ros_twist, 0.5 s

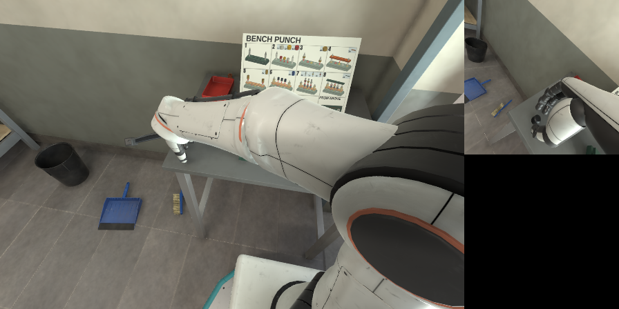R 440 426 35, 0 0 -100, 91 42 0, 36, tips 21 38 177, 34 95 178, 9 96 178, -14 57 94, -30 55 85. Base. Camera 15 172 597, 62 12 -78, 19 -98 0

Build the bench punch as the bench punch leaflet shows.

twist: {linear: {x: 0.001, y: 0.000, z: -0.019}, angular: {x: 0.00, y: 0.00, z: 0.00}}
gripper: {position: 0.036}
thumb: {thumb_x: 0.000, thumb_y: 0.000, thumb_z: 0.000}
index: {index_x: 0.000, index_y: 0.000, index_z: 0.000}
middle: {middle_x: 0.000, middle_y: 0.000, middle_z: 0.000}
ring: {ring_x: 0.000, ring_y: 0.000, ring_z: 0.000}
little: {little_x: 0.000, little_y: 0.000, little_z: 0.000}
cmd_vel: {linear: {x: 0.000, y: 0.000}, angular: {z: 0.000}}
